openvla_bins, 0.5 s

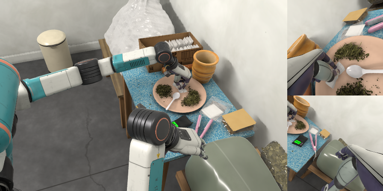R 104 164 656, -1 69 72, 95 -22 23, 93, tips 15 -10 122, 21 103 119, 4 105 123, -13 105 119, -28 101 98. L 176 -40 1102, -6 69 72, -99 4 -11, 0, tips 17 -48 121, 16 -61 122, 6 -38 83, -8 -28 64, -17 -31 56. Camera 1506, 1 -69 -72

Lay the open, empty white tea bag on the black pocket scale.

128 128 128 128 128 128 255 128 128 128 128 128 128 128 128 128 128 128 128 128 128 128 128 128 128 128 128 128 1 128 128 128 128 128 128 128 128 128 128 128 128 128 128 128
